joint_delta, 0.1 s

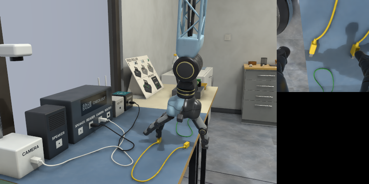R joints -4 51 -16 128 11 -1 -2, 539 -153 31, 4 -23 -97, 96 -25 10, 147, tips 0 -86 176, 30 124 157, 0 84 178, -30 119 162. Torso joints 604. Camera 603 678 382, 11 -97 -21, -99 -11 -1

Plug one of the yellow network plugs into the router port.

R501506501497500496500499t500500500i500500500m500499500r500506494
